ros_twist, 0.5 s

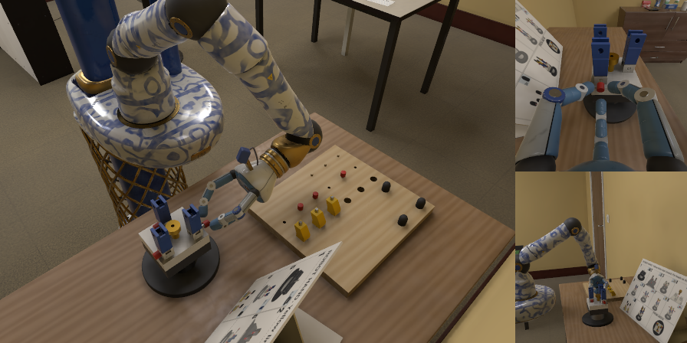R 461 -90 111, -3 -95 -31, -87 18 -47, 24, tips 0 -20 146, 17 10 147, -18 10 147. Base. Camera 873 -322 704, -54 45 -71, 66 75 -2

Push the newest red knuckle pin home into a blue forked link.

twist: {linear: {x: -0.003, y: 0.004, z: 0.044}, angular: {x: 0.00, y: 0.00, z: 0.00}}
gripper: {position: 0.025}
thumb: {thumb_x: 0.000, thumb_y: 0.000, thumb_z: 0.000}
index: {index_x: 0.000, index_y: 0.000, index_z: 0.000}
middle: {middle_x: 0.000, middle_y: 0.000, middle_z: 0.000}
cmd_vel: {linear: {x: 0.000, y: 0.000}, angular: {z: 0.000}}
